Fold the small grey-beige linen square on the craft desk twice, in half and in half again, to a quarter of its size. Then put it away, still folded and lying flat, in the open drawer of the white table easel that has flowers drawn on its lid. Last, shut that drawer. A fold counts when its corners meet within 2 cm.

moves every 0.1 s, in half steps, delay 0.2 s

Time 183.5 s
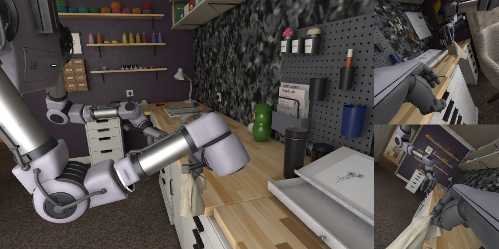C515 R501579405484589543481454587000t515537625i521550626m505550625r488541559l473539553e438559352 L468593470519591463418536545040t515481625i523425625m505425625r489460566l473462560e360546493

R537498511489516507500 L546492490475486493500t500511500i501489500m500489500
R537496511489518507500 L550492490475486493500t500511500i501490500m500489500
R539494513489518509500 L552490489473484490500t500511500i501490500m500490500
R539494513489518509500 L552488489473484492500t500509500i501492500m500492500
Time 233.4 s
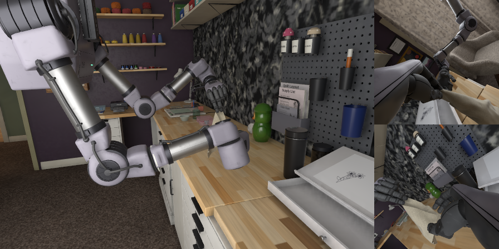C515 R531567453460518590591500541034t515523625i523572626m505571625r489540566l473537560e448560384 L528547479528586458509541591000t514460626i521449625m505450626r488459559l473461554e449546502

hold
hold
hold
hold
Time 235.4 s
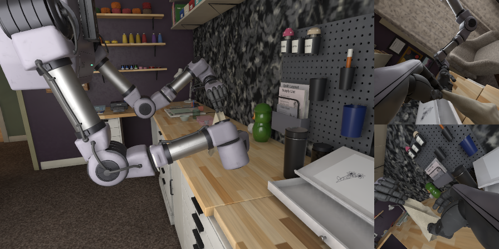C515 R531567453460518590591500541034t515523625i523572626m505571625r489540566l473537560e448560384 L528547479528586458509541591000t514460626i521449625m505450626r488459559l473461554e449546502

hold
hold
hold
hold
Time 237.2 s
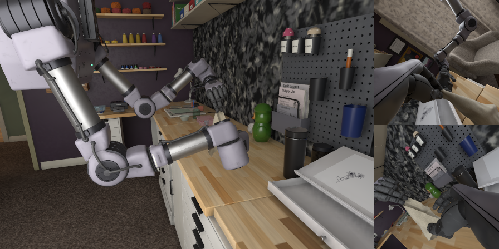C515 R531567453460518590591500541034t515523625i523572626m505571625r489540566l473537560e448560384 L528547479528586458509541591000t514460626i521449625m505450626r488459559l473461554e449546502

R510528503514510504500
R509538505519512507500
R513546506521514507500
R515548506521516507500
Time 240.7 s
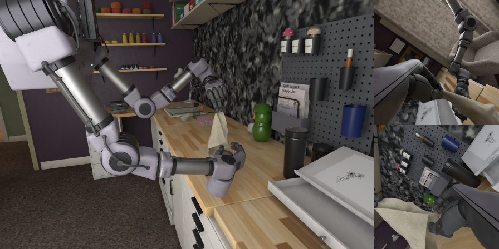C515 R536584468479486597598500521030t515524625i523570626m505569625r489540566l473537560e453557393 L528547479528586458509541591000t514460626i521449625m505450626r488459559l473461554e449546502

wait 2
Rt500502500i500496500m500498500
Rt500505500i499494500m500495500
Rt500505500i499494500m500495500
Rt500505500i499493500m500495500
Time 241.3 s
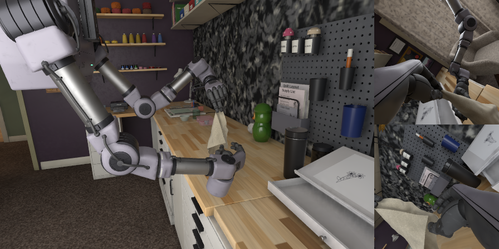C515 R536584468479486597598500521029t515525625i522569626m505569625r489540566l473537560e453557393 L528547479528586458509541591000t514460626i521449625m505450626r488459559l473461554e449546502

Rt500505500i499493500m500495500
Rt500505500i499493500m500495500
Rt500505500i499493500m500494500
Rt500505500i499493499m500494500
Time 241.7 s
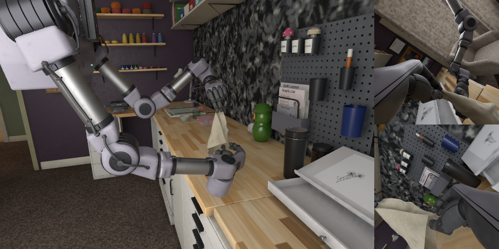C515 R536584468479486597598500521015t515531625i522560626m505562626r489540566l473537560e453557393 L528547479528586458509541591000t514460626i521449625m505450626r488459559l473461554e449546502

Rt500505500i499494499m500494500
Rt500505500i499494499m500494500
Rt500505500m500494500
Rt500507500m500494500
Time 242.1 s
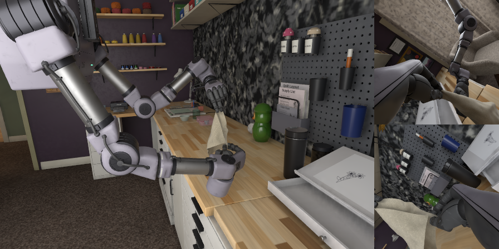C515 R536584468479486597598500521001t515537625i521552625m505555626r489540566l473537560e453557393 L528547479528586458509541591000t514460626i521449625m505450626r488459559l473461554e449546502

Rt500508499m500495499
Rt500507498
Rt501512496i499492497m500494497r500500498l500500498
Rr500500497
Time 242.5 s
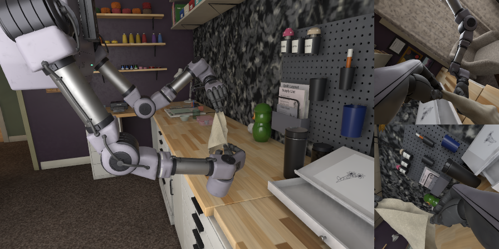C515 R536584468479486597598500521000t515539626i521552626m505549627r489540566l473537560e453557393 L528547479528586458509541591000t514460626i521449625m505450626r488459559l473461554e449546502

Rr500500497l500500497
Rr500500497
Rr500500497l500500498
Rl500501498
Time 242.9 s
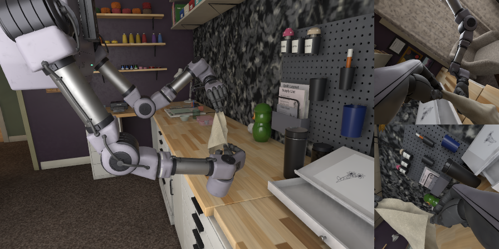C515 R536584468479486597598500521000t515539626i521551626m505549626r489540563l473538557e453557393 L528547479528586458509541591000t514460626i521449625m505450626r488459559l473461554e449546502

Rr500501498
Rl500501498
hold
hold
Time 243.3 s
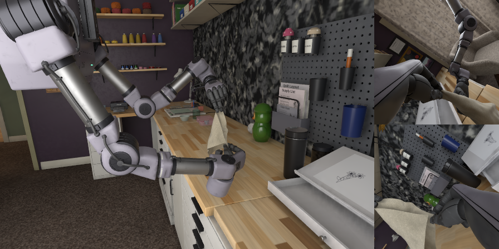C515 R536584468479486597598500521000t515539626i521551626m505549626r488541560l473538555e453557393 L528547479528586458509541591000t514460626i521449625m505450626r488459559l473461554e449546502

R502498496496498498500 L502502500499500496500
R507494491489496494500 L504506501499502494500
R510488483481494491500 L506510503497502490500
R513484477473492490500 L509512505496504485500
R516480474469490488500 L509518505496504481500
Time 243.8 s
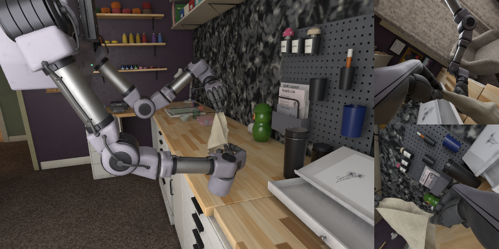C515 R537583468478490597597499522000t515539626i521551626m505549626r488541559l473539553e453557392 L528548479530586458511541591000t514460626i521449625m505450626r488459559l473461554e448547502

R518478472467490488500 L511518506494504481500
R518478472465490487500 L510518503494504481500
R518476472465490487500 L509518505495504479500
R518472472467490488500 L512518504495504479500
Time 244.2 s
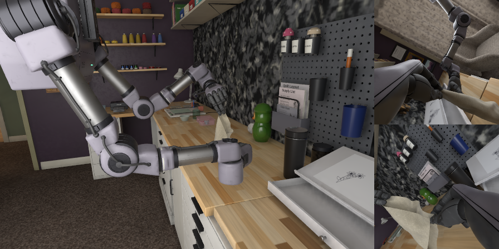C515 R540580462471513595596497529000t515539626i521551626m505548626r488541559l473539553e453557391 L531551480539580454519542589000t514460626i521449625m505450626r488459559l473461554e447547504

R516466472468490486500 L514520502495506479500
R516464472468490486500 L516522498495506477500
R516460472465490487500 L514524498495506477500
R516460472465488487500 L514524498495504477500
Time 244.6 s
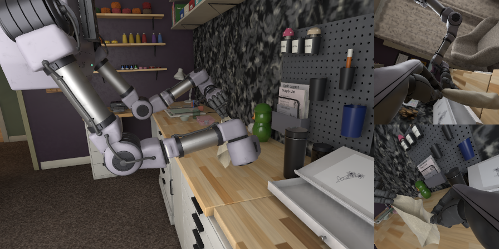C515 R543575455467539586593496537000t515539626i521551626m505548626r488541559l473539553e456556391 L534555481549571449528542586000t514460626i521449625m505451626r488459559l473461554e445548506

R516460472465488487500 L516526500495504477500
R516462472467490488500 L516524498495504477500
R515464476471490488500 L514522498495506479500
R511474481477492491500 L510516499496504483500
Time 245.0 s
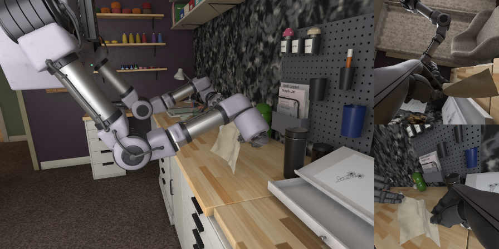C515 R546568448466563570589498545000t515539626i521551626m505548626r488541559l473539553e462553393 L537559480558560445539540583000t514460626i521449625m505451626r488459559l473461554e445548506

R506484489485494494500 L506510501497502490500
R503492494 L502506500
R500498498498498500500
hold
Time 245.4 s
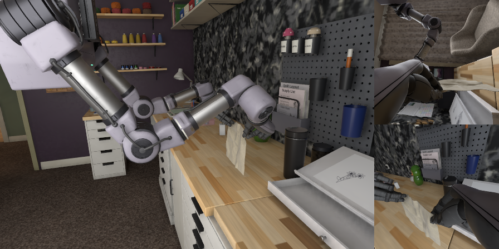C515 R549563444468576557587500550000t515539626i521551626m505548626r488541559l473539553e466550395 L540563480563550441546537581000t514460626i521449625m505451626r488459559l473461554e446547507

hold
hold
hold
hold
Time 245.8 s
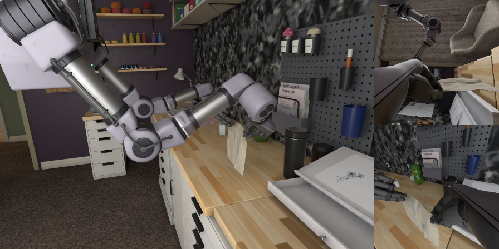C515 R549562443468577556586500550000t515539626i521551626m505548626r488541559l473539553e467550395 L540563480563550441546537581000t514460626i521449625m505451626r488459559l473461554e446547507

hold
hold
hold
hold
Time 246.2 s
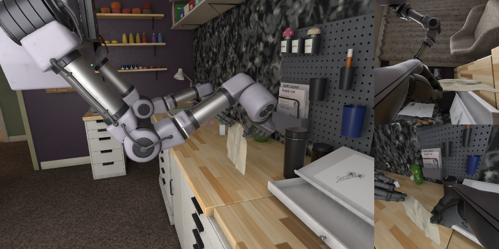C515 R549562443468576556586500550000t515539626i521551626m505548626r488541559l473539553e467550395 L540563480563550441546537581000t514460626i521449625m505451626r488459559l473461554e446547507

hold
hold
hold
hold
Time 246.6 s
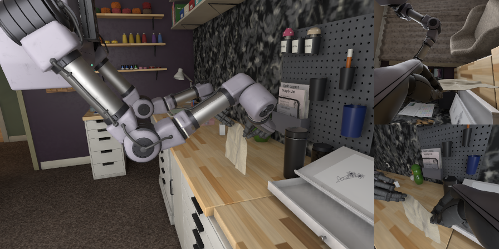C515 R549562443468576556586500550000t515539626i521551626m505548626r488541559l473539553e467550395 L540563480563550441546537581000t514460626i521449625m505451626r488459559l473461554e446547507

hold
hold
hold
hold
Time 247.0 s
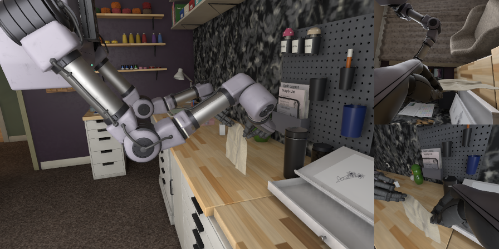C515 R549562443468576556586500550000t515539626i521551626m505548626r488541559l473539553e467550395 L540563480563550441546537581000t514460626i521449625m505451626r488459559l473461554e446547507

hold
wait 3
B501498503
B503496509
B506493516
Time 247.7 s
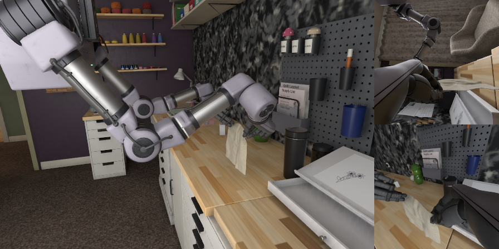C515 R549562443468576556586500550000t515539626i521551626m505548626r488541559l473539553e467550395 L540563480563550441546537581000t514460626i521449625m505451626r488459559l473461554e446547507

R502498500 B508490522
B510486528
B513483535
B516481541
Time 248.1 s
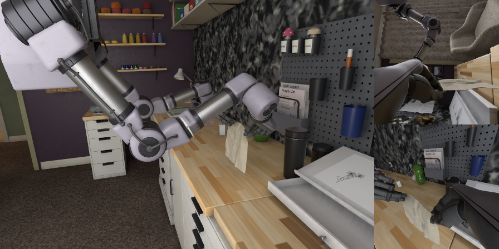C515 R551562448465576554584500554000t515539626i521551626m505548626r488541559l473539553e471550396 L541563483566550444542537583000t514460626i521449625m505451626r488459559l473461554e445547506

B518478548
B520476553
B522474557
B524472562
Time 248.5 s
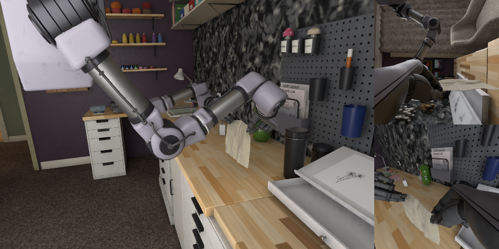C515 R556562459459576550577500564000t515539626i521551626m505548626r488541559l473539553e483550398 L541563493572550452532537587000t514460626i521449625m505451626r488459559l473461554e444547505

B526471567
B528469571
B529467574
B531465579
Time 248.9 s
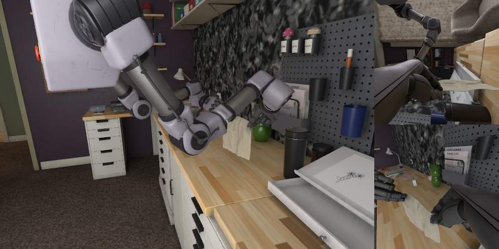C515 R561562478450576541564500577000t515539626i521551626m505548626r488541559l473539553e500550405 L540563509580550466515537592000t514460625i521449625m505451626r488459559l473461554e443547503

B532464581
B533463584
B533462585
B534462586
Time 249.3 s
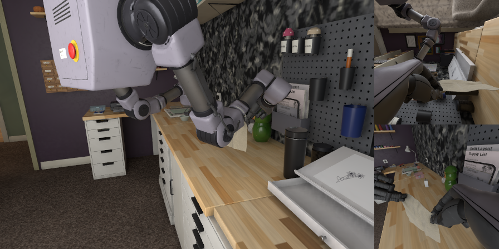C515 R562562503442576529544500590000t514539626i521551626m505548626r488541559l473539553e520550418 L535563528585550485494537593000t514460625i521449626m505451626r488459559l473461554e441547499

B534462587
B533463585
B533463584
B533464582
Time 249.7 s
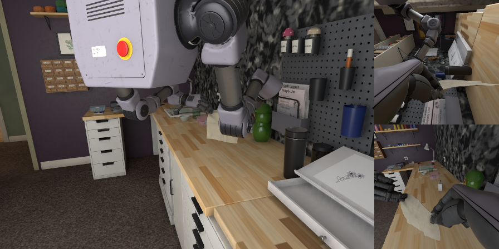C515 R557562530437577513520500598000t514540626i521551626m505548626r488541559l473539553e538550436 L524563547586550508471537588000t514459625i521449626m505450626r488459559l473461554e441547495

B532464582
B531464581
B530466576
B529468572
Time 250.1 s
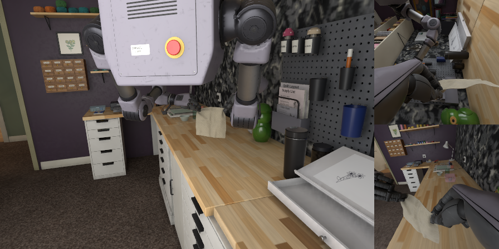C515 R545562554436576497495500600000t514540626i521551626m505548626r488541559l473539553e549550459 L508563562582550529449537578000t514460625i521448626m505450626r488459559l473461554e441547492

B527469569
B525471565
B523472562
B521475556
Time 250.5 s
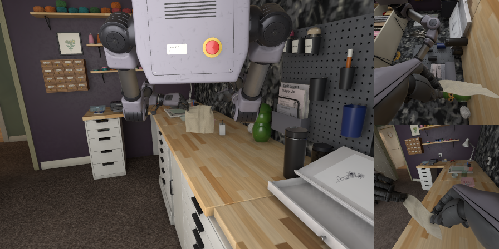C515 R530562572438577483473500596000t514540626i521551626m505548626r488541559l473539553e555550480 L493563573573550546434537565000t514459625i521448626m505450626r488459559l473461554e442547489

B519477550
B518479546
B515482540
B512485534
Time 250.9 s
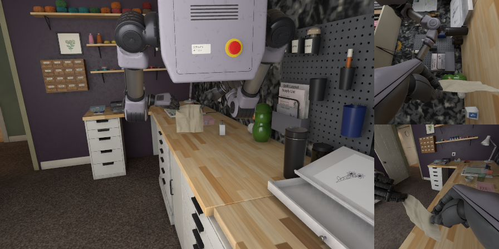C515 R515562583442576472457500590000t514540626i521551626m505548626r488541559l473539553e556550497 L479563577564550558424537553000t515459625i521448626m505450626r488459559l473461554e443547486

B510488527
B507491519
B505494512
B502497506
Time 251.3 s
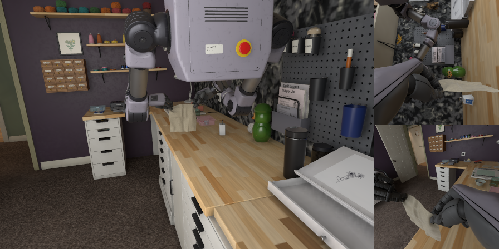C515 R506562589445576466448500585000t514540626i521551626m505548626r488541559l473539553e555550508 L470563579558550564418537544000t515459625i521448626m505451626r488459559l473461554e444547485

hold
hold
hold
hold
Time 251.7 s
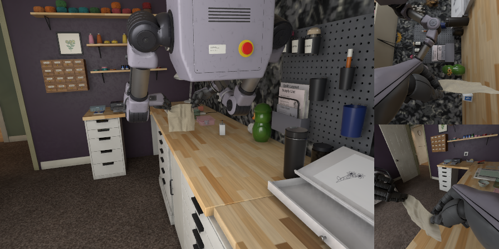C515 R504562590446576465446500584000t514540626i521551626m505548626r488541559l473539553e555550510 L468563580556550566417537543000t515459625i521448626m505451626r488459559l473461554e445547485

hold
hold
R500502500 L500502500
R500510500e500510500 L500510500e500510500
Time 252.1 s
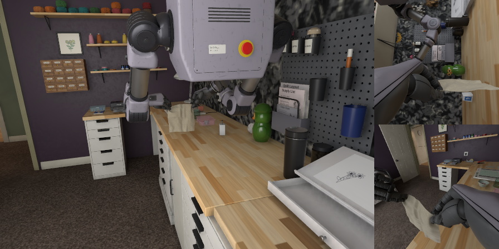C515 R504562590446576465446500584000t514540626i521551626m505548626r488541559l473539553e555550510 L468563580556550566417537543000t515459625i521448626m505451626r488459559l473461554e445547485

R500524500e500526500 L500524500e500526500
R500540498e500540500 L500540500e500540500
R500550500e500544498 L500550500e500544500
R500556500e502546498 L500556500e502544500
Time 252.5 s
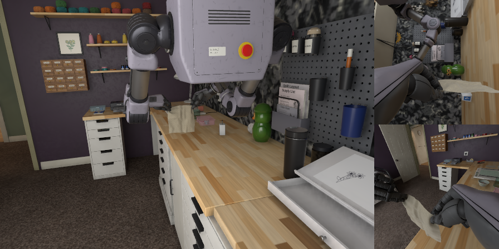C515 R504565590446576465446500584000t514540626i521551626m505548626r488541559l473539553e555552510 L468566580556550566417537543000t515459625i521448626m505451626r488459559l473461554e445550485

R500546500e500542498 L500546500e500542500
R500540500e500540500 L500540500e500542500
R500542500e500542500 L500542500e500542500
R500542500e500542500 L500542500e500542500
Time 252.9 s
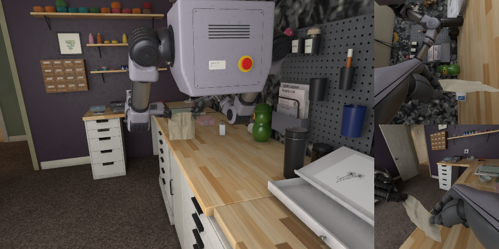C515 R504576590446576465446500584000t514540626i521551626m505548626r488541559l473539553e555562510 L468576580556550566417537543000t515459625i521448626m505451626r488459559l473461554e445559485

R500534500e500540502 L500534500e500542500
R500516500e499528504 L500516500e498532500
hold
hold
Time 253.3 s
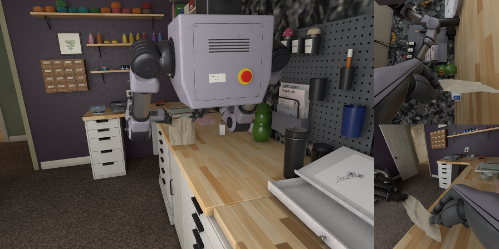C515 R504584590446576465446500584000t514540626i521551626m505548626r488541559l473539553e555571510 L468585580556550566417537543000t515459625i521448626m505451626r488459559l473461554e445568485

hold
hold
hold
hold
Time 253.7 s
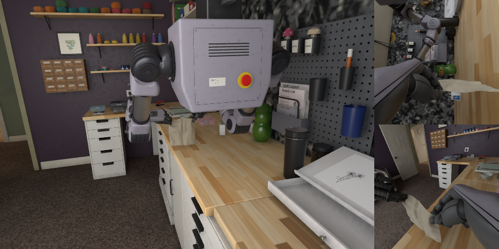C515 R504585590446576465446500584000t514540626i521551626m505548626r488541559l473539553e555572510 L468585580556550566417537543000t515459625i521448626m505451626r488459559l473461554e445569485

R496504499504500501500 L496504499
R494510499506500501500 L494508499502502502500
R493518491512500504500 L493516493503504504500
R496524483518500504500 L494522487505504507500
R502528470522500505500 L499528474505504507500
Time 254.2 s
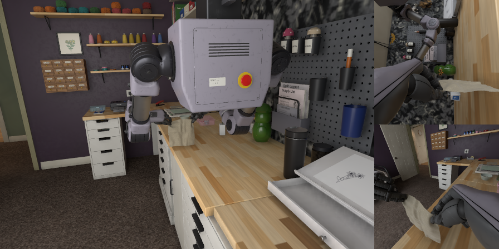C515 R503586590445577468446497584000t514540626i521551626m505548626r488541559l473539553e555572509 L467586580556550566417536544000t515459625i521448626m505451626r488459559l473461554e444569485

R507528461522500505500 L507528465505504507500
R512530457523500507500 L511528461505504505500
R512530455523500507500 L511530459503504504500
R512530455521500507500 L511530459503504504500
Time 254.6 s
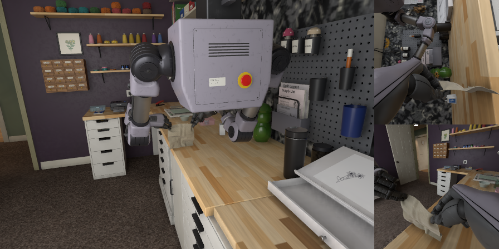C515 R503592584442579480446482582000t514540626i521551626m505548626r488541559l473539553e555578499 L467592574556550566417530548000t515459625i521448626m505451626r488459559l473461554e445572481

R510530457519500507500 L509528461
R510530457518500504500 L511528461
R510530457516500504500 L511530459
R509530459512500504500 L511530459498500498500
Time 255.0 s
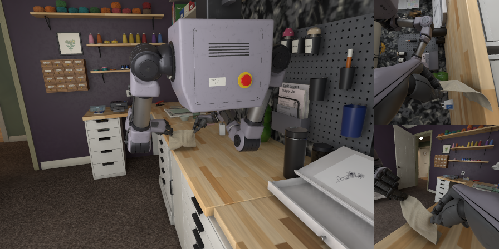C515 R506598575439579493448466578000t514540626i521551626m505548626r488541559l473539553e559583483 L470598565556550566418527550000t515459625i521448626m505450626r488459559l473461554e446577473

R511528461508500503500 L509528463
R509526465 L508526467497498496500
R508524469502500500500 L508522469495496493500
R505518476 L505518476495496495500
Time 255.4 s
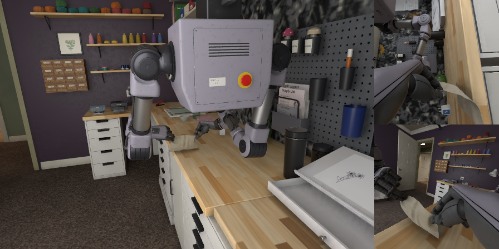C515 R508604566437578499449459575000t514540626i521551626m505548626r488541559l473539553e562585471 L472605557556550566418528549000t515459625i521448626m505451626r488459559l473461554e448580464

R504512486 L504512486498496498500
R501504494 L503504494500498498500
hold
R500500500
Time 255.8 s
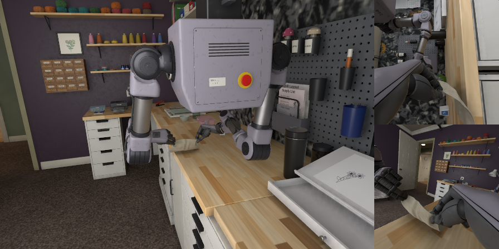C515 R509608562437578500449459575000t514540626i521551626m505548626r488541559l473539553e563586465 L473608552556550566417532546000t515459625i521448626m505451626r488459559l473461554e449582458

hold
hold
R497500506494500499500 L497500506496498498500
R496500514488500496500 L494500511493496493500
R493498523478500495500 L493498521489492489500
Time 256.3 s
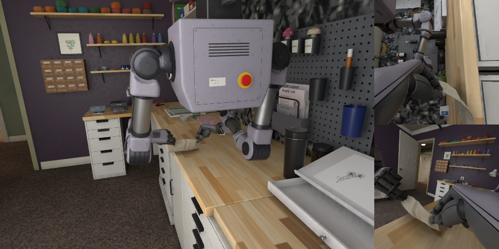C515 R509608562437578499449459575000t514540626i521551626m505548626r488541559l473539553e563586465 L473608552556550566417533546000t515459625i521448626m505451626r488459559l473461554e449582458

R490498531471500492500 L490500527488488484500
R489502535467500492500 L490502529484484482500
R487504537465500489500 L490504529482482480500
R490510533463500489500 L492510527481482477500
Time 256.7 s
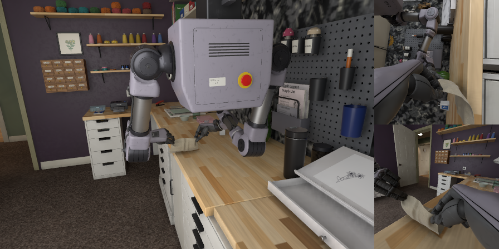C515 R507608567440579486447475581000t514540626i521551626m505548626r488541559l473539553e561585473 L472608557557550566418544537000t515459625i521448626m505451626r488459559l473461554e447581461

R490514531465500489500 L491514525481484477500
R492518529465500491500 L491518525481482477500
R492518529465500491500 L491520523481482477500
R492520527467500490500 L493522521479482475500
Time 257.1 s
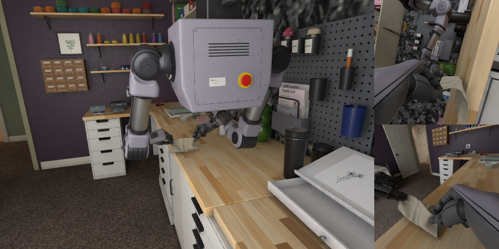C515 R505610573446576465446501584000t514540626i521551626m505548626r488541559l473539553e557582488 L470610563557550565423561519000t515459625i521448626m505451626r488459559l473461554e445580464

R493522523469500490500 L493522521479480475500
R493522519471500492500 L493524519479480477500
R496522518475500493500 L496526518481482477500
R496522516477500493500 L496524516481482477500
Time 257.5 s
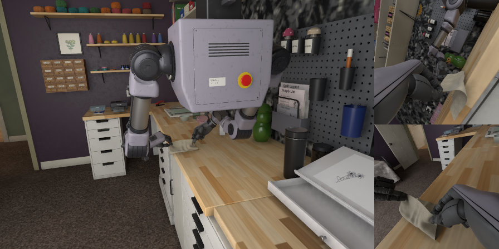C515 R504614578450568446447525581000t514540626i521551626m505548626r488541559l473539553e556576503 L468615567556550566435576498000t515459625i521448626m505451625r488459559l473461554e445579467

R496520514481500493500 L496520514482484480500
R499516508486500496500 L497518508486488484500
R499510506492500497500 L499512504491492489500
R499504504496500498500 L500506502497494496500
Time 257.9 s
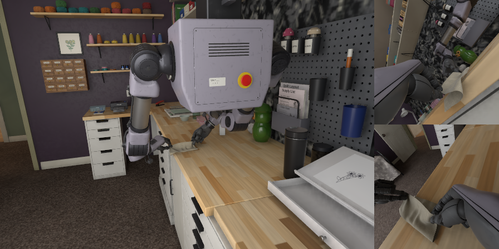C515 R503619580454560435448541575000t514540626i521551626m505548626r488541559l473539553e554570513 L467620571557550566449584480000t515459625i521448626m505451625r488459559l473461554e445578469

hold
hold
hold
hold
R498502502498500500500 L498500500498500500500
